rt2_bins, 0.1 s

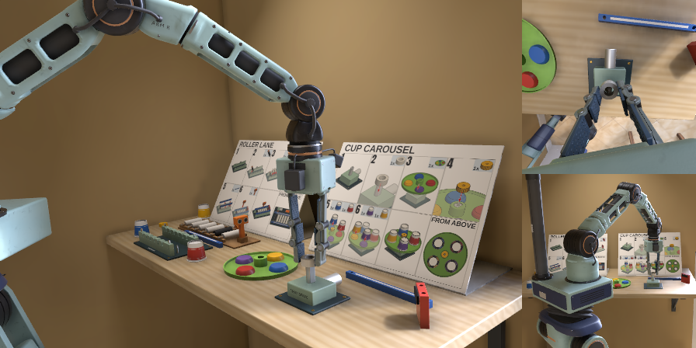R 629 118 894, -1 1 -100, 85 -53 -1, 33. Base. Camera 616 -730 1171, -8 99 -14, 100 7 -7

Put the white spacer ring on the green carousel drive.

0 128 127 127 128 128 128 212 128 128 128
